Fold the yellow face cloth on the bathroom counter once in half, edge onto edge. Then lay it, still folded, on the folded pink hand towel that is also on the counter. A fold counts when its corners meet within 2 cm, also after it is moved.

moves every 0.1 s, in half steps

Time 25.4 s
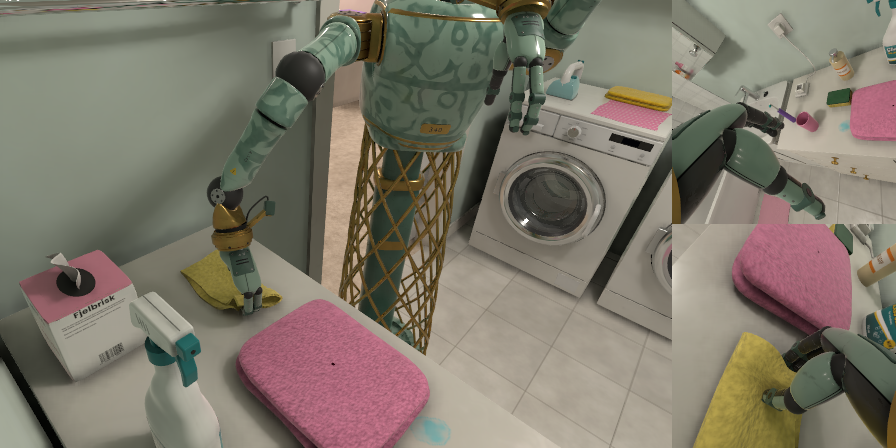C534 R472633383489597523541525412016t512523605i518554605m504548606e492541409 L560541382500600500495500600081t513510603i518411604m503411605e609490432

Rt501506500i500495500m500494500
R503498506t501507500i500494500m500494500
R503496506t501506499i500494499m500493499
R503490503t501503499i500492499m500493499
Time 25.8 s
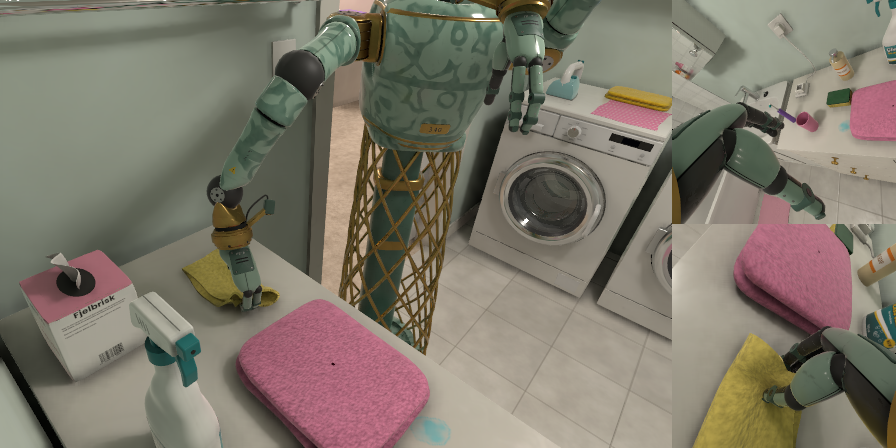C534 R472633384489597523541525412011t512524606i518551606m504543607e493541409 L560541382500600500495500600081t513510603i518411604m503411605e609490432

R503482503i500492499
R503472503
R506462503i500494499
R507456501i500494498
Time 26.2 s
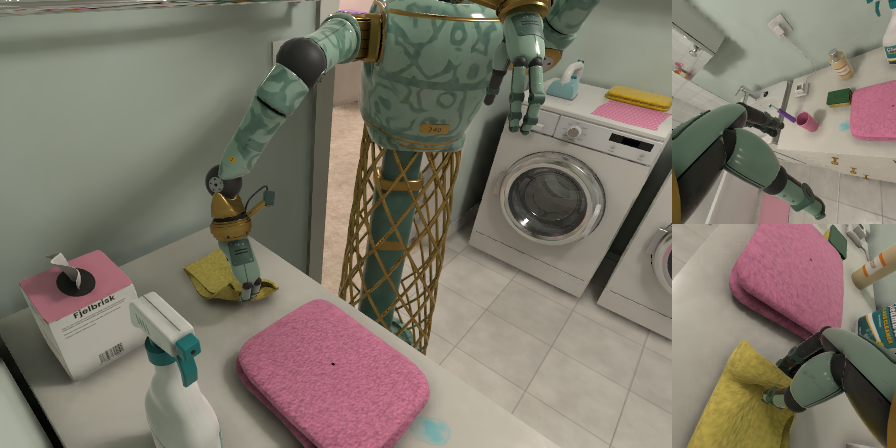C534 R472627384489597523541525412007t512523605i518544606m503540607e494535408 L560541382500600500495500600081t513510603i518411604m503411605e609490432

R507458501
R504474501t501507499i499498499m500497498
R503490503t501513497i499495498m500495497
Rt502518495i498492497m501494496
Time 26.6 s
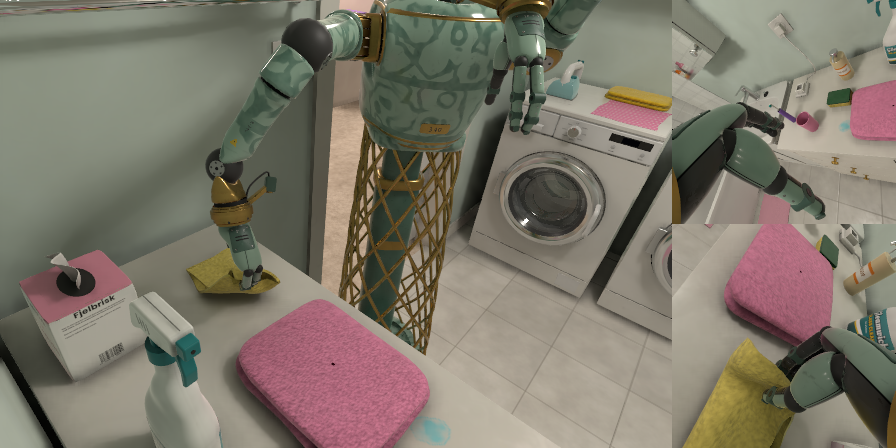C534 R473621383489597523541525412006t512523605i518543605m503540606e495530408 L560541382500600500495500600081t513510603i518411604m503411605e609490432

Rt502518494i499490496m501493496
R503500503t502517495
hold
hold
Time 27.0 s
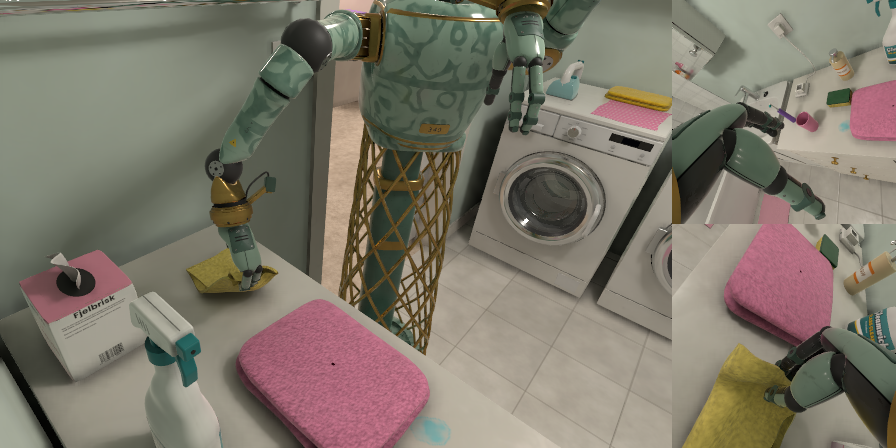C534 R473621383489597523541526412004t511525605i519542605m503540606e495530408 L560541382500600500495500600081t513510603i518411604m503411605e609490432

hold
hold
hold
hold
hold
